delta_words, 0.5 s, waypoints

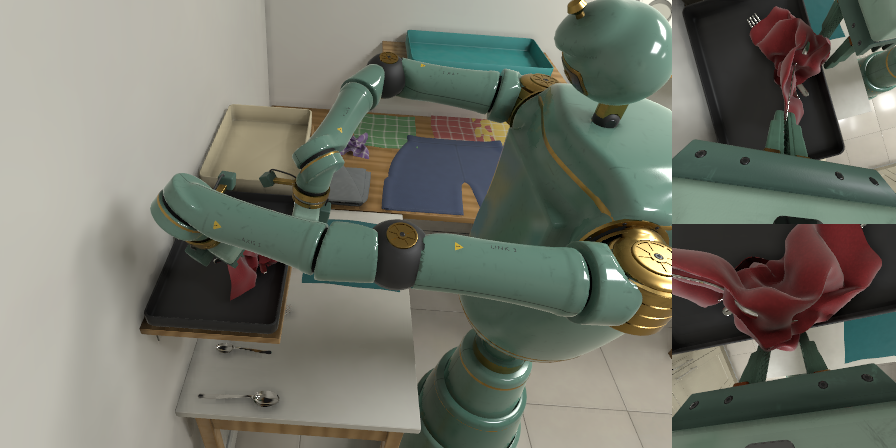R -43 674 662, -18 98 -6, 5 7 100, 40. L -157 606 566, 11 90 43, 86 13 -50, 3. Base. Camera 1028, 4 68 73, 100 -5 0

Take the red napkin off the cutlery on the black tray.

R down 1 tipaway 0 close 17 L right 0 open 2 B500500500
